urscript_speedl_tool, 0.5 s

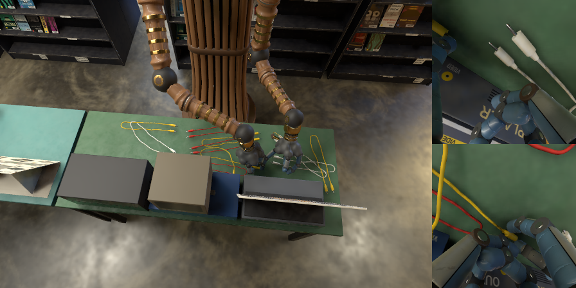R 153 1239 442, 21 96 -16, 96 -24 -15, 0, tips 0 17 152, 20 0 179, 0 -24 111, -20 0 179. L 305 1231 412, -5 81 -59, 20 58 79, 0, tips 0 -14 159, 107 0 179, 0 24 113, -20 0 179. Base. Camera 2061, -2 91 41, 100 3 0

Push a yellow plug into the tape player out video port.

speedl(in_tool([0.000, 0.000, 0.000, 0.00, 0.00, 0.00]), a=5) # right
rq_move(255) # right
set_thumb([0.000, -0.001, 0.003]) # right
set_index([0.000, 0.000, 0.000]) # right
set_middle([0.000, 0.000, 0.000]) # right
set_ring([0.000, 0.000, 0.000]) # right
speedl(in_tool([0.004, 0.006, 0.007, 0.00, 0.00, 0.00]), a=5) # left
rq_move(255) # left
set_thumb([0.000, 0.000, 0.000]) # left
set_index([0.000, 0.003, 0.001]) # left
set_middle([0.000, 0.000, 0.000]) # left
set_ring([0.000, 0.000, 0.000]) # left
set_base([0.000, 0.000, 0.000])
